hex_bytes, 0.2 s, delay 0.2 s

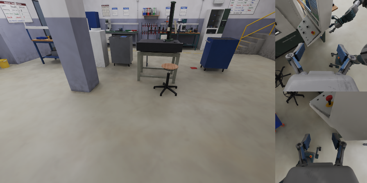R -854 288 -1004, -45 75 -49, -72 1 69, 68. L -661 -33 -1278, -65 56 51, 67 12 73, 96. Base. Camera 1459, 0 54 84, 100 0 0

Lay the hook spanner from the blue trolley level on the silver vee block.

8008008008008008004BA80380080480080080000083F88380B
